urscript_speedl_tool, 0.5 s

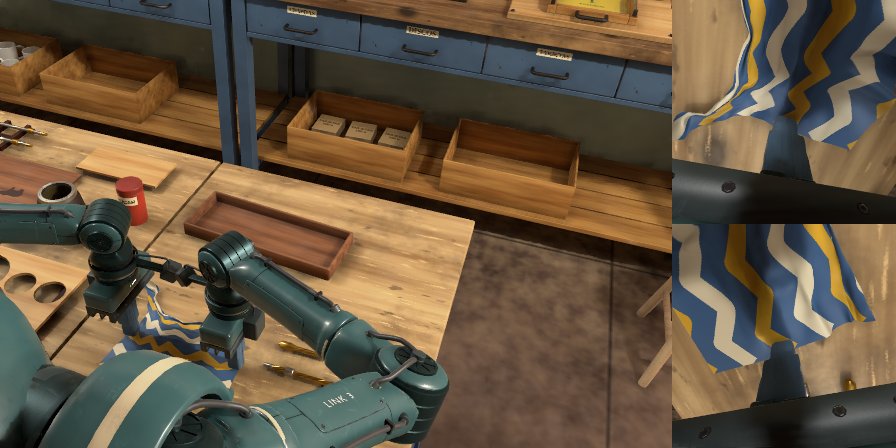R -123 803 648, 0 100 0, 33 0 95, 0. L -297 803 709, 1 100 0, -32 1 -95, 0. Base. Camera 816, 2 63 77, 100 -4 0

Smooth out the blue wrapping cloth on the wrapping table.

speedl(in_tool([-0.005, -0.004, 0.002, 0.00, 0.00, 0.00]), a=5) # right
rq_move(255) # right
speedl(in_tool([-0.012, 0.004, 0.000, 0.00, 0.00, 0.00]), a=5) # left
rq_move(255) # left
set_base([0.000, 0.000, 0.000])
